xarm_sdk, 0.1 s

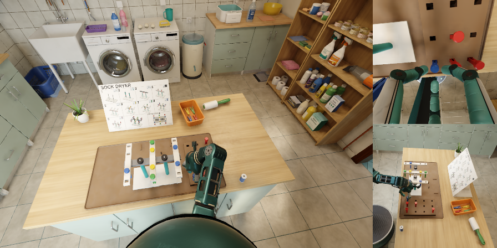R 466 -8 964, 0 1 -100, -37 -93 -1, 33, tips 0 -25 153, 21 12 152, -21 12 152. Base. Head 5 49. Camera 108 5 1735, 66 5 -75, 8 -100 0
arm.set_servo_cartesian([466.0, -7.5, 964.0, -179.6, 0.1, -21.4])
arm.set_gripper_position(189)
arm.move_thumb(0.0, -25.0, 152.7)
arm.move_index(21.4, 12.4, 152.4)
arm.move_middle(-21.2, 12.2, 152.3)
base.move(0.0, 0.0, 0.0)
head.move(4.6, 48.9)

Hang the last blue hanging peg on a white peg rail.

arm.set_servo_cartesian([466.4, -7.0, 961.2, -179.6, 0.1, -21.4])
arm.move_thumb(0.0, -24.9, 151.8)
arm.move_index(21.1, 11.7, 152.3)
arm.move_middle(-20.6, 12.5, 151.6)
base.move(0.1, 0.0, 0.0)
